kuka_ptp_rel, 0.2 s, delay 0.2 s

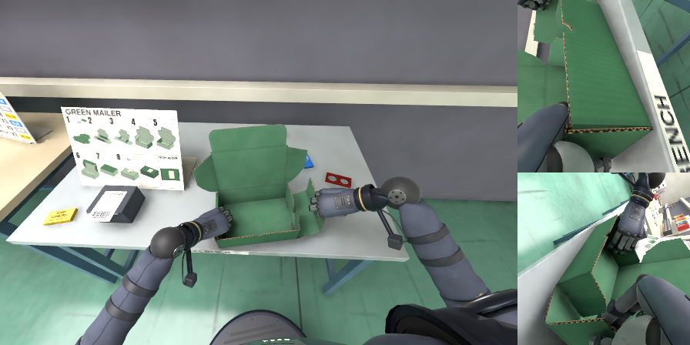R joints -10 39 10 128 73 -78 -73, 396 -251 100, 43 2 -90, 6 100 5, 0, tips 15 38 124, 21 50 125, 4 51 124, -14 51 123, -27 49 110. L joints 3 24 -32 120 25 -58 -50, 451 71 18, 56 9 -83, -19 98 -2, 4, tips 11 -48 122, 20 -65 123, 4 -70 124, -13 -73 121, -27 -74 109. Torso joints 693. Base. Head -10 48. Camera 125 -14 623, 66 -12 -74, -17 -98 0

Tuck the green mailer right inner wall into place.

R: PTP_REL {A1 7.77, A2 -0.77, A3 -9.39, A4 2.42, A5 -8.21, A6 -6.60, A7 6.58}
R: SET_ring({ring_x 0.6, ring_y -1.0, ring_z -0.7})
L: GRIP(0.0)
